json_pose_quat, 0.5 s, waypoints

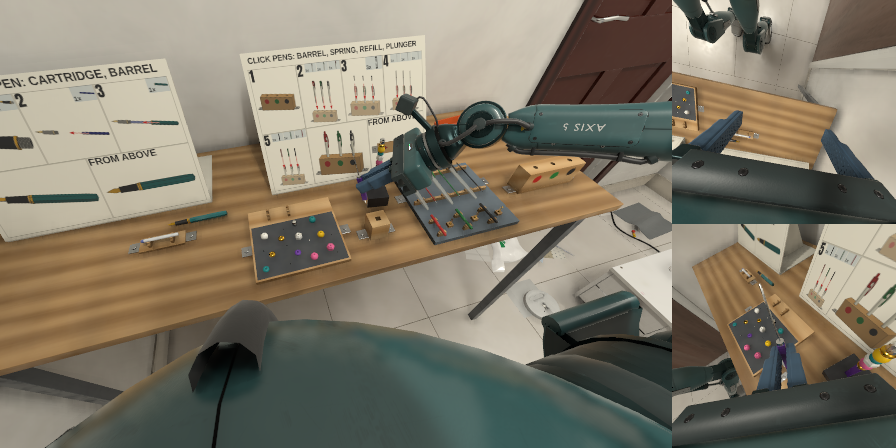R 458 -180 128, 33 70 -64, 90 -44 -1, 9. L 311 364 287, 0 0 -100, 0 100 0, 110. Base. Head -16 51. Camera 103 -21 477, 61 -18 -77, -28 -96 0
{"right": {"position": [0.458, -0.180, 0.128], "rotation": [0.230, -0.768, -0.479, -0.357], "gripper": 0.009}, "left": {"position": [0.311, 0.364, 0.287], "rotation": [0.000, 0.000, 1.000, 0.000], "gripper": 0.110}, "base": [0.000, 0.000, 0.000], "head": [-0.281, 0.884]}

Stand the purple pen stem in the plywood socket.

{"right": {"position": [0.436, -0.209, 0.116], "rotation": [0.370, -0.606, -0.601, -0.368], "gripper": 0.000}, "left": {"position": [0.311, 0.364, 0.288]}}
